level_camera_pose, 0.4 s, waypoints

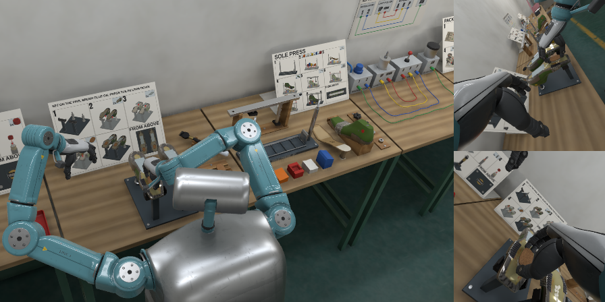R -144 1231 1075, -7 99 15, -49 -17 86, 40, tips 15 19 124, 21 74 125, 4 74 125. L -366 1140 1032, 0 100 0, -62 0 -78, 85, tips 15 3 125, 21 -97 125, 4 -97 125. Base. Camera 1433, 7 70 71, 100 -9 0
R464808519493599515451483586040t500500500i500500500m500500500 L409785508500600500438500422085t500500500i500500500m500500500 B500500500

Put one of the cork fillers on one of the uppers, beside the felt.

R464809519492599514451484586026t500508499i500496499m500496499 Lt500501500i501499500
